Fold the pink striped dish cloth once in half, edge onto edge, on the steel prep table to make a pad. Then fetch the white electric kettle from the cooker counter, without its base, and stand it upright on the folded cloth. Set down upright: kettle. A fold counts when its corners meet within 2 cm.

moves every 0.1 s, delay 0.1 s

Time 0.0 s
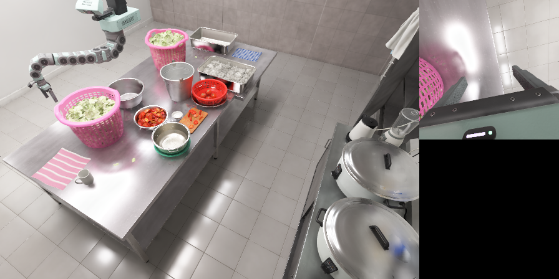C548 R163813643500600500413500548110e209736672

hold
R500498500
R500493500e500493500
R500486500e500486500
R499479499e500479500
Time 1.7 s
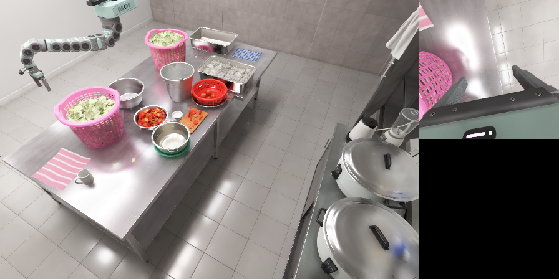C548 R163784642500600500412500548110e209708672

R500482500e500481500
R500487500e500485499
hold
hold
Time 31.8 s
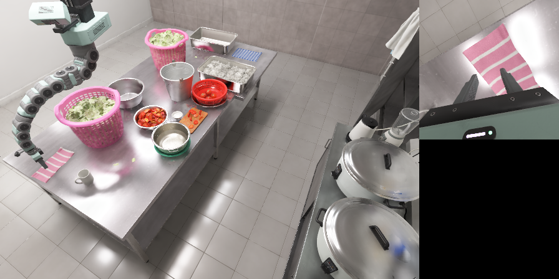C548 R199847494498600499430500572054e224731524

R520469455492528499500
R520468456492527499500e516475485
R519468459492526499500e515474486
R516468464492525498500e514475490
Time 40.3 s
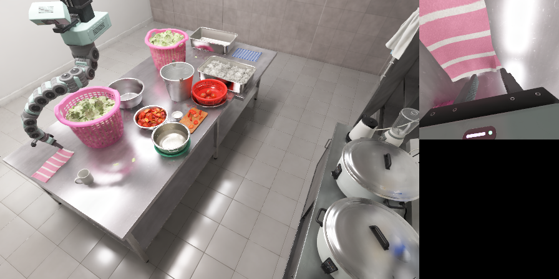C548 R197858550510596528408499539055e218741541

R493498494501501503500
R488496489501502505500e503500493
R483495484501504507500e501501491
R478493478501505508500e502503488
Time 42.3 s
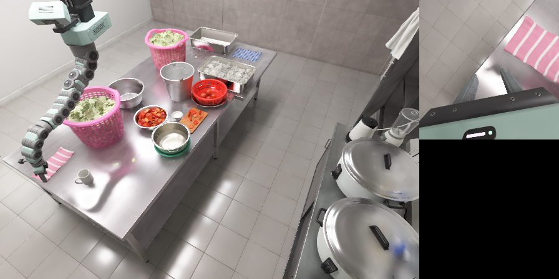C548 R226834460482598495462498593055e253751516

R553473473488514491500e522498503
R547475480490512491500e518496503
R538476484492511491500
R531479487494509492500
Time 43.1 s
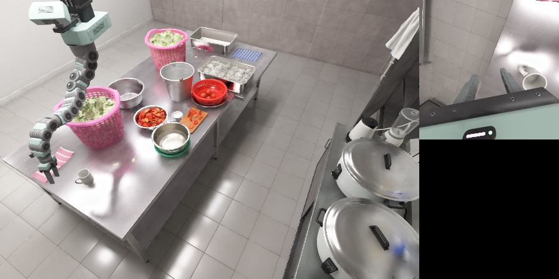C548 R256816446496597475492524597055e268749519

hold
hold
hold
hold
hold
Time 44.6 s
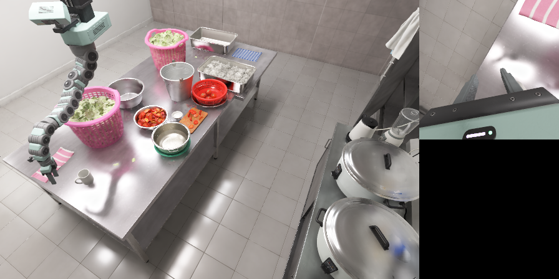C548 R247828454493599487472510595055e261749517

R472529535513484502500e481500497
R471529540514484501500e480499499
R469527544514484499500e478498500
R471525547514484497500e478496501
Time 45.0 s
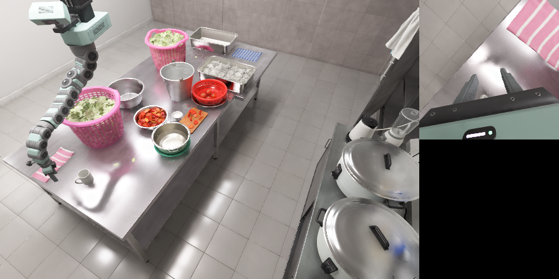C548 R235841468491600504450492586055e253750516

R474523552514484495500e477496502
R477519555513485494500e475495504
R480516556512486493500e476494505
R486513557512487491500e479496506
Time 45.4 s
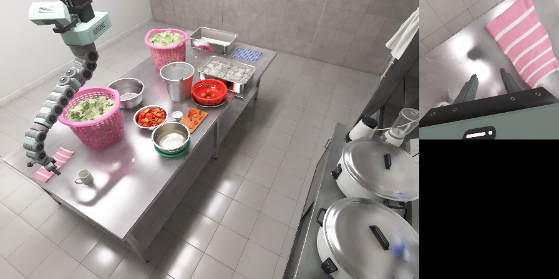C548 R224851489494598521431481570055e243748517

R492510555511488489500e481498506
R495506552510490489500e482498508
R500504549508491489500e483497507
R504503546507492489500e485498508
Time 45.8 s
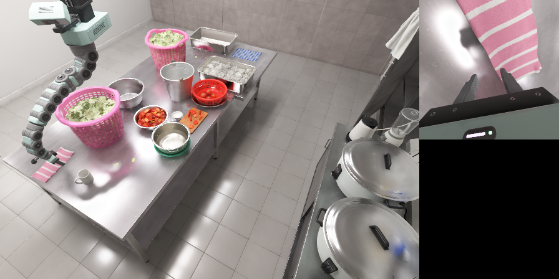C548 R220855512503594535418483554055e234745520

R506500540506493489500e487498508
R507499534504494490500e489497507
R509499529503495491500e490498506
R508499523503497492500e494500506
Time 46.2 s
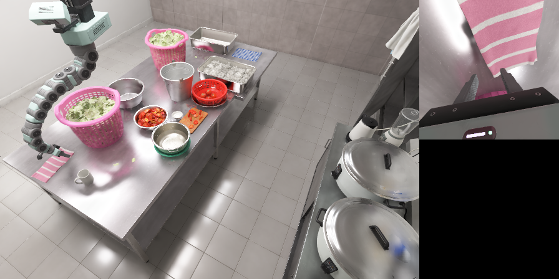C548 R222856530513589543410492544055e229743523

R506498519503498494500e495501504
R506498512502498496500
R502499506501499498500
hold
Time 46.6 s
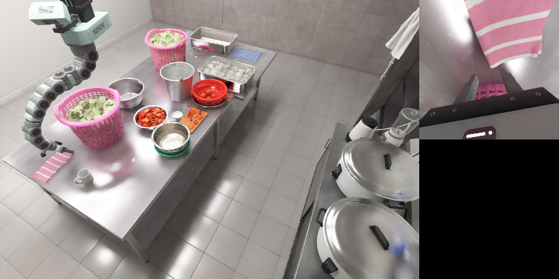C548 R225855538519587546408499540055e226742525

hold
R500500500
R500500500500500500489
R500502500499500500500
R500505500497500501479
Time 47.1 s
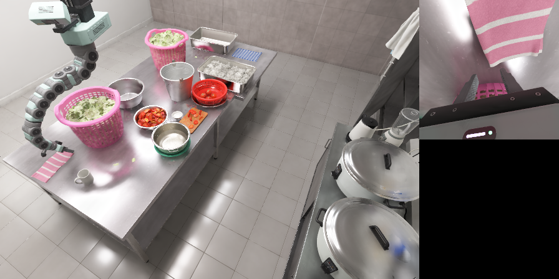C548 R225855538520586546408500540055e226743525

R500507501496500502500
R499508500495500502479
R499508500495500501500
R499507500496500502487
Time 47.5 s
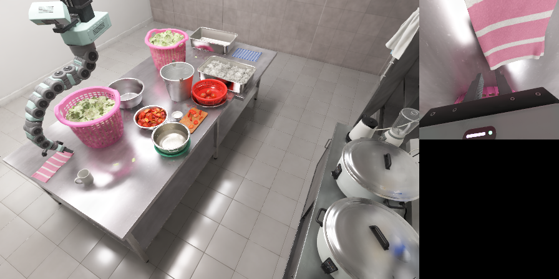C548 R225858538518589542408500540025e226742526

R499507499496500502500
R500507500496500502487
R499509502495500502500
R500509501495500502500
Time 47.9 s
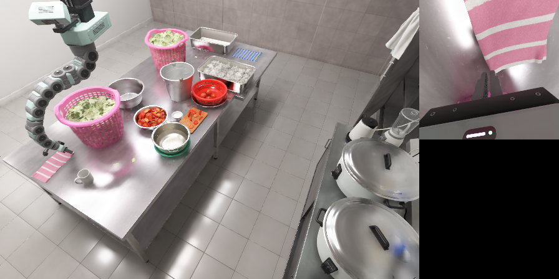C548 R225861538516592537408500540004e225741527

R499510501
R498510501498500500500
R497509502499500500500
R496507501
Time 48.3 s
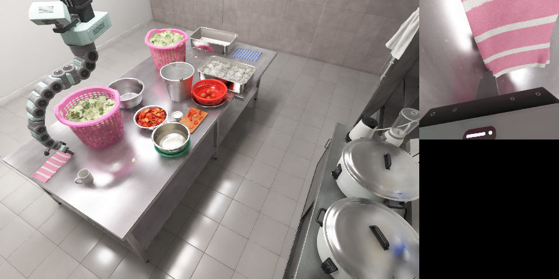C548 R224865538514594532408501540000e225743529

R495505501
R494503502
R494501502
R495500502
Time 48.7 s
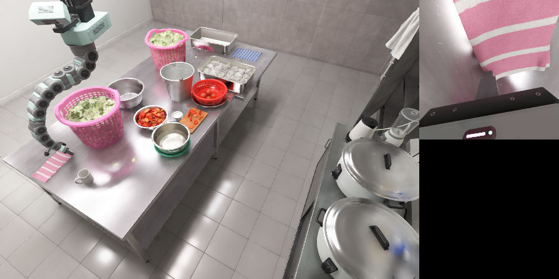C548 R222868539514594532408501540000e223746530

R496500502
hold
hold
R498494502
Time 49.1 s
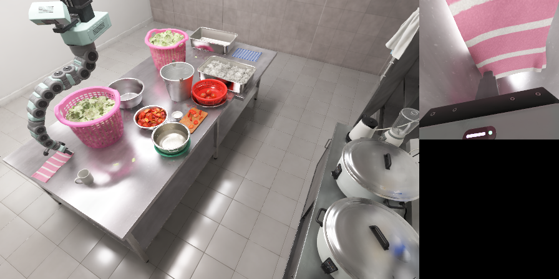C548 R220868540514594532408501540000e222746531

R495488504499501501500
R491488505498502501500e497485504
R488494508497502502500
R487499513497502502500
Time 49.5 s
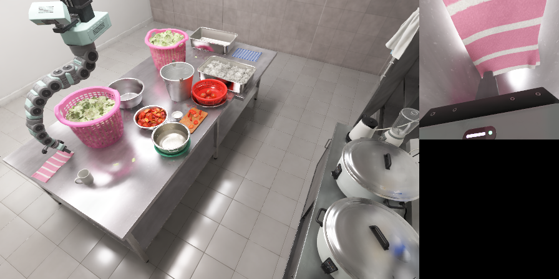C548 R218864541514594530409500541000e221741532

R484500516497503503500
R482501515497503503500
R480503517495504503500e497501525
R475506519495504504500e497507525
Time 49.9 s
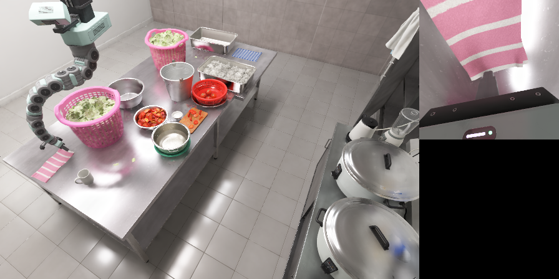C548 R212864546512596524410500544000e219740539

R483511515497503503500e502512516
R491514506e507515504
R498510501e507511499
R500504499e505504498
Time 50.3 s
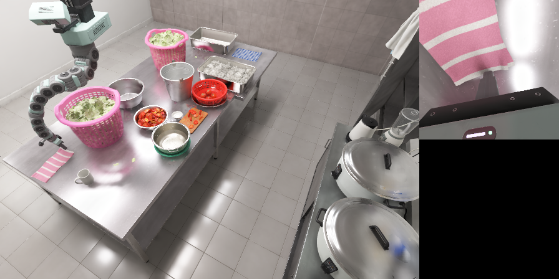C548 R205867552510598519413500549000e218744546

Re502499499
hold
hold
R500501500
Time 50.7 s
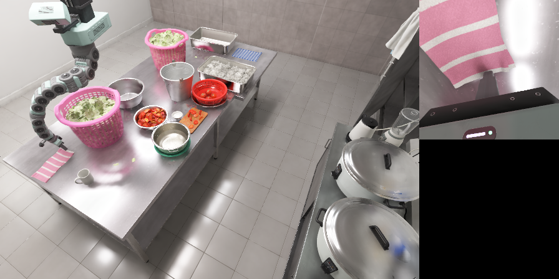C548 R205868552509598519412499548000e219745545

hold
R500502501
R500502500
R499502501499500500512
R497502503
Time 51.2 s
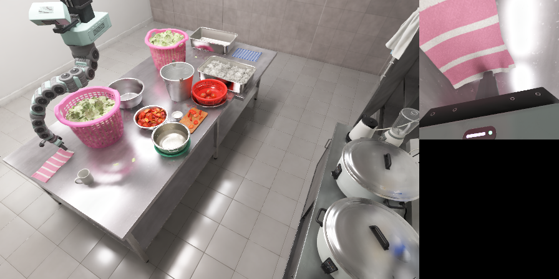C548 R205869552509598519412499548000e219746545

R494502504500500500523
R494502504
R494502504500500500535
R494502505
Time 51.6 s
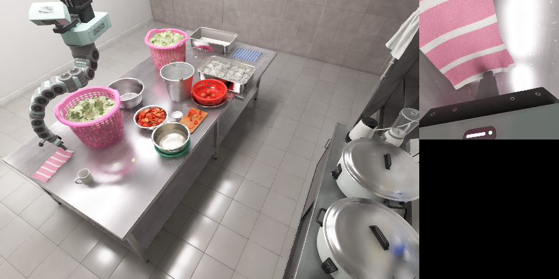C548 R203869553509598519412499548001e218746546

R494502505500500500536
R494502505
R494502505501500500529
R494502505
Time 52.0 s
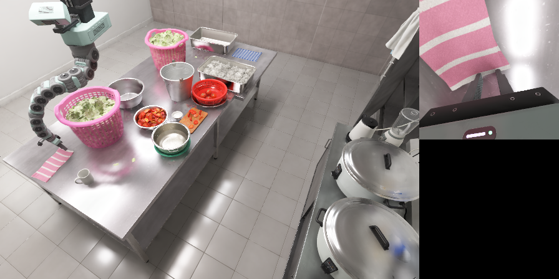C548 R201869554510598518412500548038e216746548

R496502503
hold
R500501502
hold
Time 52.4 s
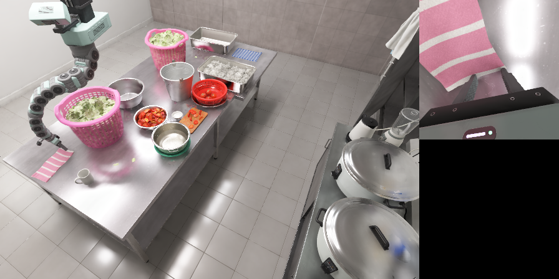C548 R199869555510598519412500548057e215747548

hold
hold
R498489498500500500497e508494499
R497477495e510483499
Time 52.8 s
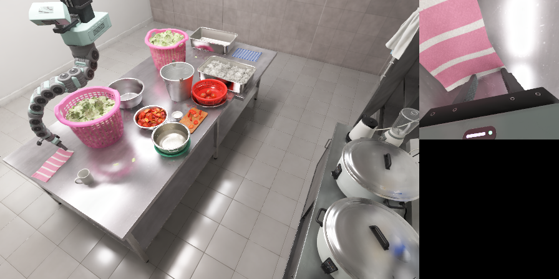C548 R199869555510598519412499548058e215747548

R496473492e508480498
R497477494e505482498
R499486497
hold
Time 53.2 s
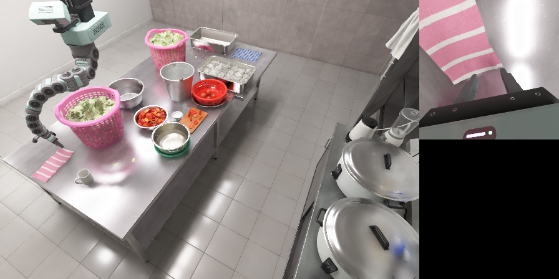C548 R197858552509598518412499548054e218739548

hold
R500500500
hold
hold
hold
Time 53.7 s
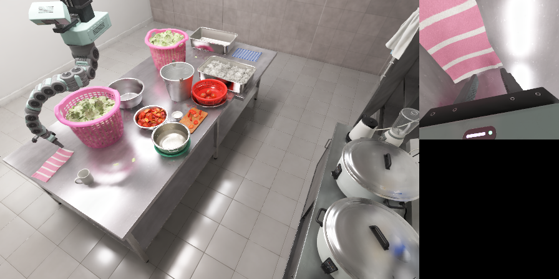C548 R197858553510598519412499548054e218738548

R500500499
R500499494500502501500
R499497485499504502500
R498495474498507503500e501494489
R497493464497510504500e500492485
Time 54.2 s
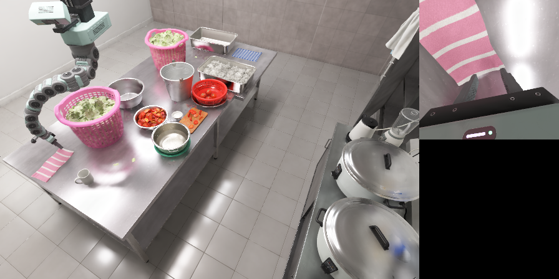C548 R197857549509598518414498552054e219738547

R498490454496513505500e503489481
R501487445495516505500e505489477
R501483438494519505500e507485475
R503479432493520505500e509482473
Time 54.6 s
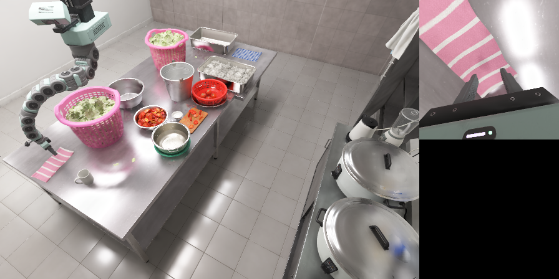C548 R197853529505599511427496568054e220734539

R505476429492522505500e509479472
R508473428491523504500e511478473
R511470429490524503500e514478475
R515469433490524502500e515478477
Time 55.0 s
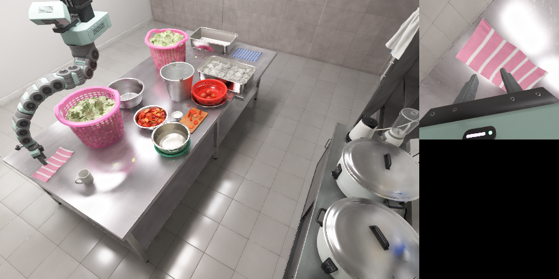C548 R200843499499600499452500588054e225727527

R517467436490523501500e515476478
R518468441490522501500e516477480
R519468447491520500500e515479484
R519471454491519499500e514481487
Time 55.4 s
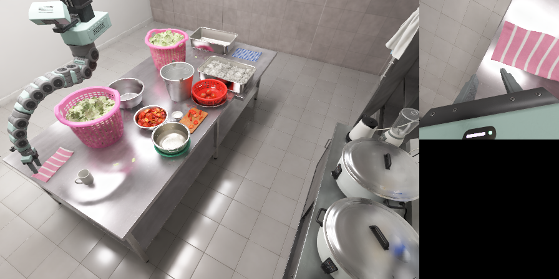C548 R207829473494599487483512598054e232718517

R517475463492517498500e513484490
R516478468493514498500e513486491
R514485477495510498500e509491494
R509487484496507499500
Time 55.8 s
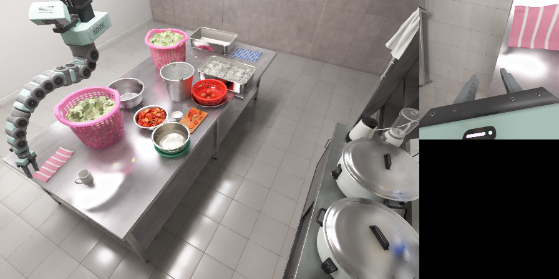C548 R214820459492598479505521598054e238712512

R505492490497505499500
R504497495
R501499499
hold
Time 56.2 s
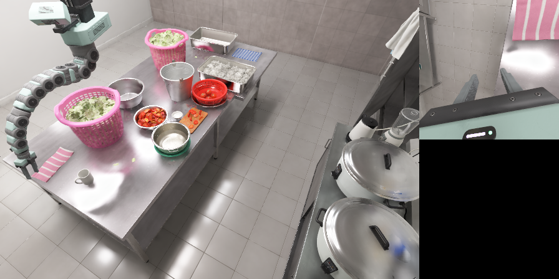C548 R216817455492597477512524596054e240709511

hold
hold
B500501501
B501505506
B503511513
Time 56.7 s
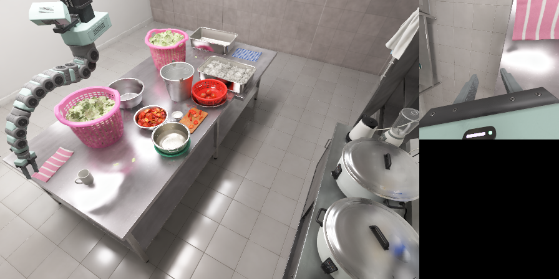C548 R217816455492597476511524596054e240709511

B505517521
B507524529
B508530536
B509536543
